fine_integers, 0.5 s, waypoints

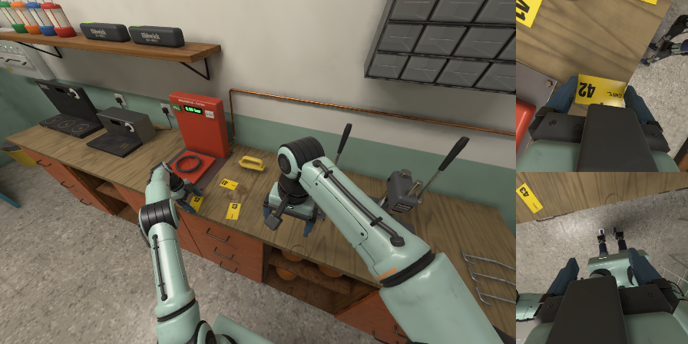R 292 55 313, 0 0 -100, 0 -100 0, 94. L 413 515 17, 13 -40 -91, -96 -30 -1, 89. Camera 31 31 746, 66 27 -70, 38 -93 0
29183,5548,31327,31411,10,20,9400,41261,51504,1651,22872,-16880,5130,8881

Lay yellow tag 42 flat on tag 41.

29229,5587,31300,31409,9,19,9400,42791,50762,3733,23908,-15645,5339,7500
